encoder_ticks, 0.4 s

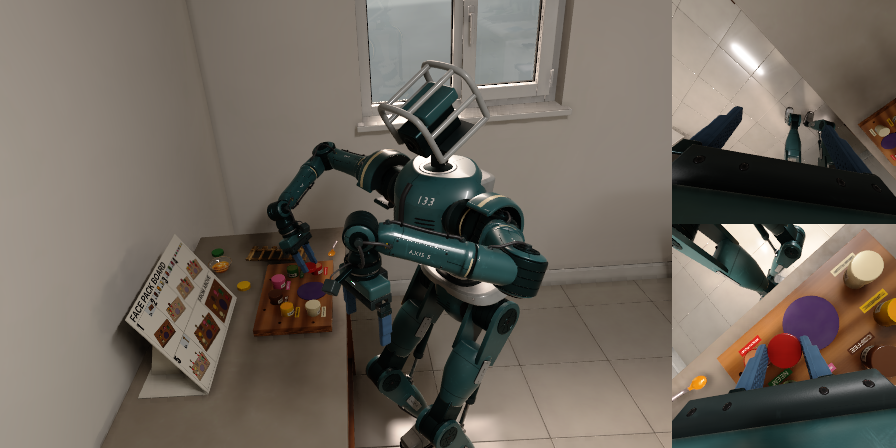R joints 52 88 -69 117 -73 77 -97, 293 -334 91, -21 37 -90, 87 50 0, 45. L joints 116 52 -93 88 106 -108 39, 469 299 351, 0 0 -100, 0 -100 0, 110. Torso joints 375. Base. Camera 892 992 1017, -42 -77 -47, -85 51 -9
2637,3052,1263,3381,1220,2921,949,45,3372,2639,990,3053,3256,818,2486,110,375,0,0,2048

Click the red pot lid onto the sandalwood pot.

2599,3123,1236,3391,1216,2933,744,34,3372,2639,990,3053,3256,818,2486,110,375,0,0,2048
